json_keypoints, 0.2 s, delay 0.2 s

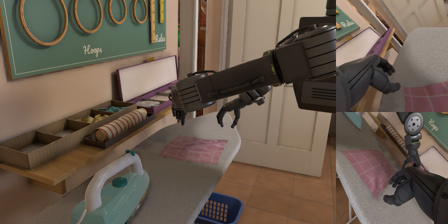R 386 -172 956, 12 6 -99, 88 46 14, 30, tips 12 18 104, 18 61 105, 4 60 105, -11 61 102, -23 62 92. L 576 -144 952, 12 -20 -97, -48 84 -24, 30, tips 12 -19 104, 17 -61 105, 3 -61 105, -11 -61 102, -23 -63 91. Base. Camera 37 911 1366, 48 -82 -30, -87 -50 0
{"right": {"points": [371.1, -179.7, 1075.2, 364.2, -183.5, 952.9, 407.9, -160.5, 959.9], "thumb": [12.4, 18.1, 104.3], "index": [17.9, 60.8, 104.9], "middle": [3.5, 60.4, 105.0], "ring": [-10.6, 61.1, 102.5], "little": [-23.3, 62.2, 91.9]}, "left": {"points": [562.2, -119.4, 1069.0, 564.5, -123.0, 946.5, 588.4, -164.8, 958.2], "thumb": [12.5, -18.6, 104.1], "index": [17.4, -60.7, 104.8], "middle": [3.2, -60.7, 105.1], "ring": [-10.7, -61.0, 102.1], "little": [-23.0, -62.8, 91.4]}, "base": [0.0, 0.0, 0.000]}

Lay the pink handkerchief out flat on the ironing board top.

{"right": {"points": [384.4, -176.8, 1074.2, 371.7, -182.7, 951.8, 422.7, -159.8, 958.3], "thumb": [12.3, 14.4, 104.3], "index": [18.0, 64.7, 104.9], "middle": [3.5, 64.5, 105.0], "ring": [-10.6, 64.9, 102.5], "little": [-23.3, 66.8, 91.9]}, "left": {"points": [524.1, -71.7, 1073.9, 520.4, -69.3, 950.7, 558.6, -109.4, 961.7], "thumb": [12.4, -14.3, 104.1], "index": [17.4, -64.6, 104.8], "middle": [3.2, -64.5, 105.1], "ring": [-10.7, -64.9, 102.1], "little": [-23.0, -66.7, 91.4]}}
